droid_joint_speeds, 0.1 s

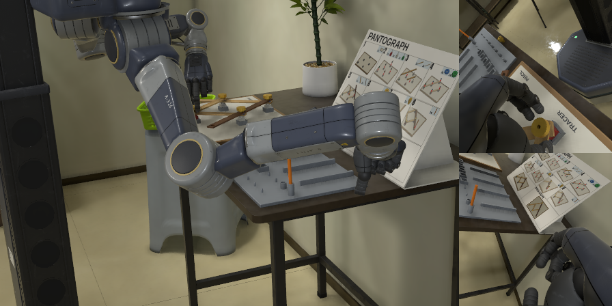R joints 87 59 -44 58 93 -109 -73, 360 -522 134, 6 30 -95, 70 67 26, 16, tips 18 25 107, 17 68 108, 6 43 74, -10 40 66, -22 39 60. L joints 65 69 -79 66 101 -105 -110, 420 362 65, 0 0 -100, 40 91 0, 35, tips 15 -22 124, 24 -72 125, 5 -71 125, -10 -41 59, -22 -41 53. Torso joints 503. Base. Camera -366 -1539 629, 40 86 -33, 90 -44 -6

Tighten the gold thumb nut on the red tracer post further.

[0.00, 0.00, 0.00, 0.00, 0.00, 0.00, 0.00, 0.83, 0.000, 0.000, 0.000, 0.000, 0.000, 0.000, 0.000, 0.000, 0.000, 0.000, 0.000, 0.000, 0.000, 0.000, 0.000, 0.04, -0.02, 0.02, 0.04, 0.00, 0.04, 0.12, 0.62, 0.000, 0.000, 0.000, 0.000, 0.000, 0.000, 0.000, 0.000, 0.000, 0.000, 0.000, 0.000, 0.000, 0.000, 0.000, 0.000, 0.000, 0.000, 0.00]
